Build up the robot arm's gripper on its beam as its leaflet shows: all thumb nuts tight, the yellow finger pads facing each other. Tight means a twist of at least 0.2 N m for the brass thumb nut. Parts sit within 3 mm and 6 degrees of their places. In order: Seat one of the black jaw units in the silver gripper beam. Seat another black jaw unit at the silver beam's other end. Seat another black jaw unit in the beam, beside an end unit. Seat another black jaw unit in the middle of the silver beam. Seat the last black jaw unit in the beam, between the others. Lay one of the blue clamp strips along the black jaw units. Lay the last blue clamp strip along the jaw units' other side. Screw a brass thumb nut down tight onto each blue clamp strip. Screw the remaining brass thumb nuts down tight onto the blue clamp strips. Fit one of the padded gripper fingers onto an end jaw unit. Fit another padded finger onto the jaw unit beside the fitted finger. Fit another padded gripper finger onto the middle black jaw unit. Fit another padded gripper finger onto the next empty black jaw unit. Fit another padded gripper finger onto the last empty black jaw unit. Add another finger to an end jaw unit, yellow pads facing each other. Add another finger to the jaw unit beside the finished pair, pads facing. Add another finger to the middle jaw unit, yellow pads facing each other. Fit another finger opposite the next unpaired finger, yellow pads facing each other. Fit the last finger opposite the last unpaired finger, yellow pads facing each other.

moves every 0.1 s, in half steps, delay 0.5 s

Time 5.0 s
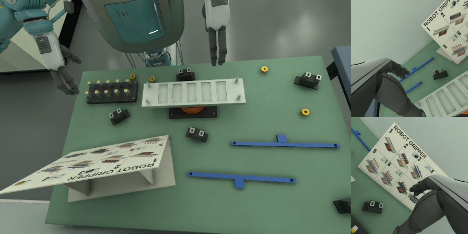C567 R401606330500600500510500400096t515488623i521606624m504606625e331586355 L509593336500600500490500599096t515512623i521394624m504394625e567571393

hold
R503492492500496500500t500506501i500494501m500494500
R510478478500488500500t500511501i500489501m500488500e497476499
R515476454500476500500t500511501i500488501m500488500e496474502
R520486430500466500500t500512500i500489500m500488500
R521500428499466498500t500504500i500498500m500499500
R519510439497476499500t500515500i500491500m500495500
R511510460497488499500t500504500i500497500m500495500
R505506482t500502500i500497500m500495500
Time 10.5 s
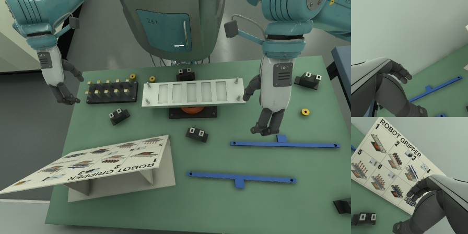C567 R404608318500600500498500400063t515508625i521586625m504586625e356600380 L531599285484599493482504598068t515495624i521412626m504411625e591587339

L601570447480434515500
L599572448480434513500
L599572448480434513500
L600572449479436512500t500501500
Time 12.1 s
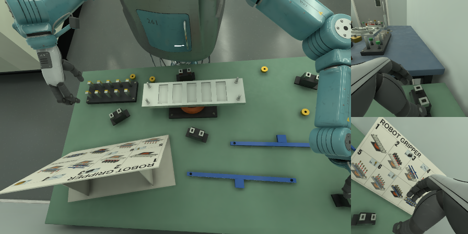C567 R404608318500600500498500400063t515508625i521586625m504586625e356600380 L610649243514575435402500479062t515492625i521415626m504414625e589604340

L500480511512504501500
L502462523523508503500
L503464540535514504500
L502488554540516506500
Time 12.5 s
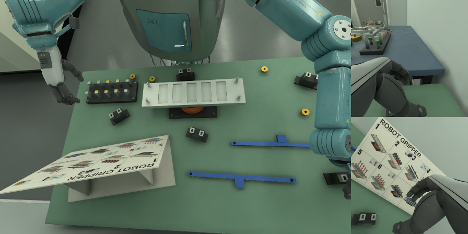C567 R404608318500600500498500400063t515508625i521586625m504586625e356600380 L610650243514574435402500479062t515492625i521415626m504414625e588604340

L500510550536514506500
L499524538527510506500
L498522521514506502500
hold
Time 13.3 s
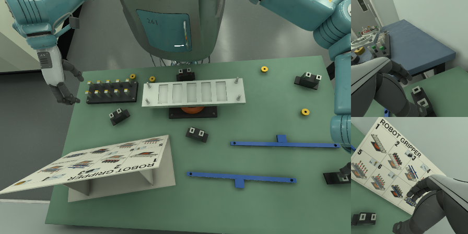C567 R404608318500600500498500400063t515508625i521586625m504586625e356600380 L610648256503592461400500492062t515492625i521415626m504414625e594597345

R455498502500524500500e481482526 L500538489
R451526502500534500500 L501540487t500498500i500501500m500503500
R449566498500546500500 L501538487t500496500i500504500m500505500
R450594496500556500500 L501530488m500505500
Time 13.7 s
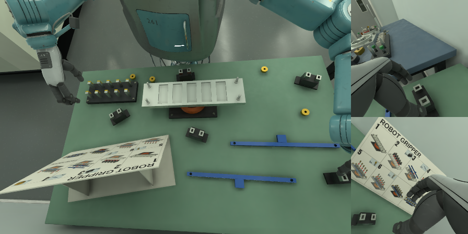C567 R404608318500600500497500400063t515508625i521586625m504586625e356600380 L610649257503592462400500492062t515492625i521415626m504414625e594597345

R455604498500558500500 L501516493t500496500i500504500m500505500
R464598498500552500500 L499506498t500496500i500504500m500501500
R477580497501534502500 Lt500496500i500505500m500499500
R490558498501518502500 Lt500501500i500501500m500501500
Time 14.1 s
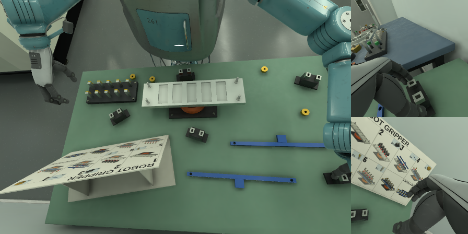C567 R395610319500600500477500403063t515508625i521586625m504586625e352597384 L610656254503593463400500492061t515491625i521415626m504416625e591601343

R497532499 Lt500491499i500506499m500504499
L500498500t501481497i500513498m500508499
L500492500t502473495i500517497m500509498
L500484500
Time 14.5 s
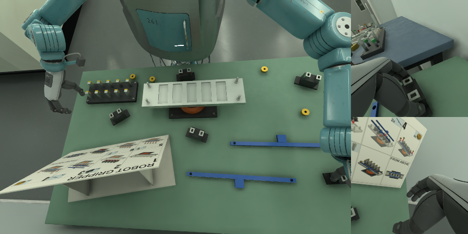C567 R386630318501600500442500418063t515508625i521586625m504586625e352606389 L610659253503593463400500492052t515487625i521420626m504419625e589603341

L500472500t502473494i499519497m500511498
L498464501
L482464504500502500500i499518496
L460470509501506502500
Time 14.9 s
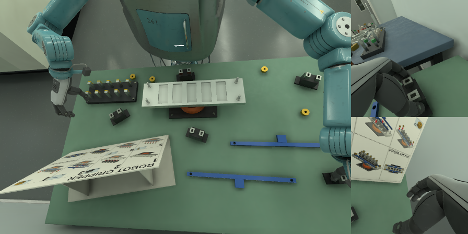C567 R385636318500600500439500421063t515508625i521586625m504586625e353609390 L610659253503593463400500492049t515485624i521422625m504421625e589603341

L436474517501520502500e521478519
L415478524500534500500e528472529
L394482533500546500500e530470533
Re496494502 L384486538500552500500
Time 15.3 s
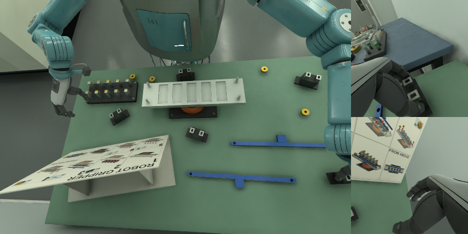C567 R385636318500600500439500421063t515508625i521586625m504586625e353609390 L610654253503593463400501492048t515485625i521422626m504422625e590601341

L381490543501554502500
L382494550501556502500
L384498553501558502500
L384498553501558502500
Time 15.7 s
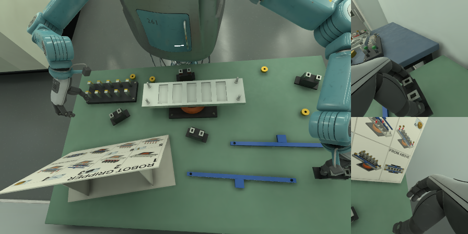C567 R385636318500600500439500421063t515508625i521586625m504586625e353609389 L595649257497593463400501510048t515485625i521423625m504422625e594597345

L392494548501554502500
L402492541503546501500
L421490528500532500500
L439490516501518502500
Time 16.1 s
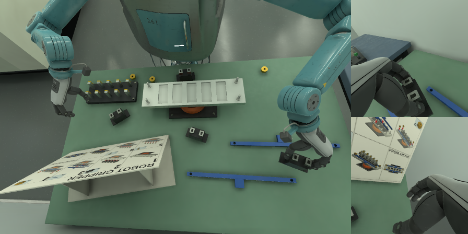C567 R385636318500600500439500421063t515508625i521586625m504586625e353608390 L570647266483593467412501547048t515485625i521423625m504422625e599592352

L468492507
L490496502500502500500
hold
hold
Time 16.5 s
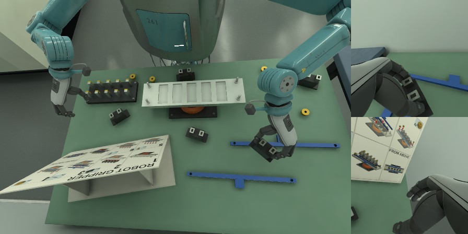C567 R385636318500600500439500421063t515508625i521586625m504586625e353608390 L548646276473593475433500574048t515485625i521423625m504422625e600590354

L500500500
hold
B499500501
B493502510
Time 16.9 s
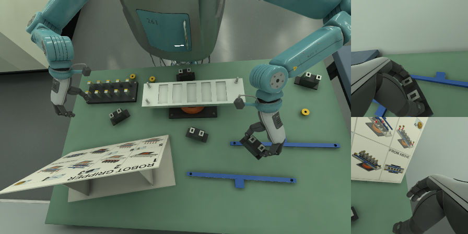C567 R385636318500600500439500421063t515508625i521586625m504586625e353608390 L542645277471593476437500578048t515485625i521423625m504422625e599592352

B481506527
B468510544
B458512556
B455513561
B457512558
B465510548
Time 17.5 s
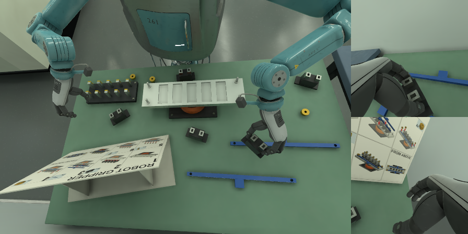C567 R388636317500600500440500420063t515508625i521586625m504586625e354608389 L546645280472593476435500576048t515485625i521423625m504422625e600592354

B476507533
B489503515
hold
hold
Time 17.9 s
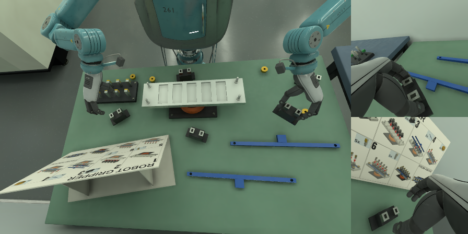C567 R418636320500600500455500411063t515508625i521586625m504586625e370608384 L579645310476593471423500564048t515485625i521423625m504422625e618592388

hold
hold
hold
hold
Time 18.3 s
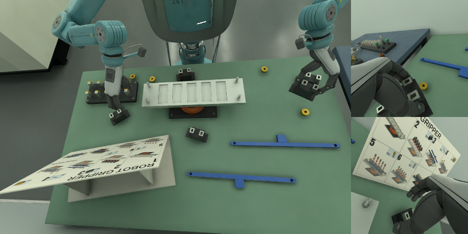C567 R431636323500600500462500407063t515508625i521586625m504586625e381608383 L593645326478593469418500558048t515485625i521423625m504422625e628592413

R489488500500508500500 L478486501500502500500
R475480498500518500500 L452470501500506500500
R451494489500536500500 L419458499500520500500
R436520478500552500500 L395454496500536500500
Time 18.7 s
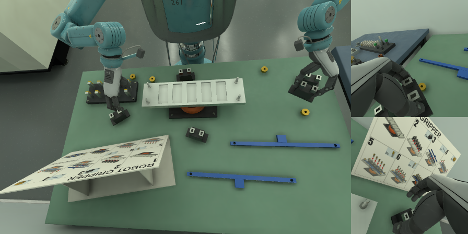C567 R431636322500600500462500407063t515508625i521586625m504586625e380608383 L593645325479593470419500558048t515485625i521423625m504422625e627592412

R431548472500564500500 L378454497500548500500
R440564472500566500500 L370454498500554500500
R460564485500552500500 L366458498500556500500e462524429
R481554497498534501500 L364462499501556502500e455520424
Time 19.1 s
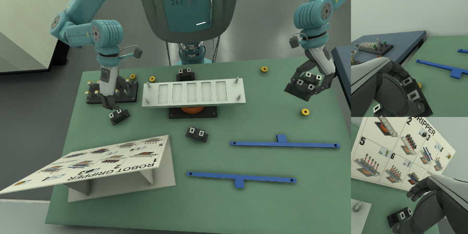C567 R427633322500600500454500411063t515508625i521586625m504586625e380608383 L586641326478593470421500561048t515485625i521423625m504422625e627594410

R493532503499516503500 L363472501501556502500e446520423
L365486507501556502500e443522429
R500500500500500500500 L381510513500552500500e451524447
L406530520500544500500
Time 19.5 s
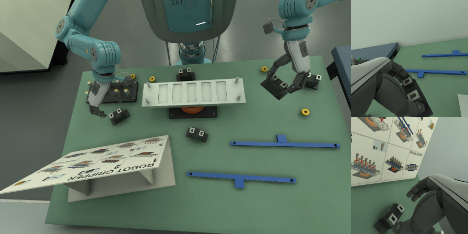C567 R414644317501600501421501439063t515508625i521586625m504586625e383611382 L560632325469593480446501584048t515485625i521423625m504422625e622600400

L441544520499528503500
L470546516499514503500
L489532509501506502500
hold
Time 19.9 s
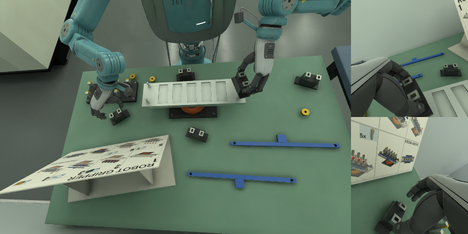C567 R413649317500600500414500448063t515508625i521586625m504586625e385614382 L532627326464593494483500599048t515485625i521423625m504422625e611604384

L500502500500500500500
hold
hold
R500514500 L501498497499500498500
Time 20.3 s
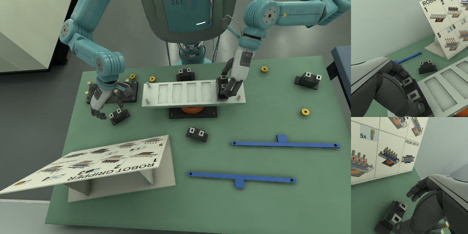C567 R413649317500600500415500448063t515508625i521586625m504586625e385614382 L521636330463593501502500600048t515485625i521423625m504422625e606610380

R500528500 L501500497500502496500
R500538500
R500538500t500502500i500498500m500497500 L500502500
R503536501t500505500i500495500m500495500e500508504 L500504500
R503528501m500495500 L500506500
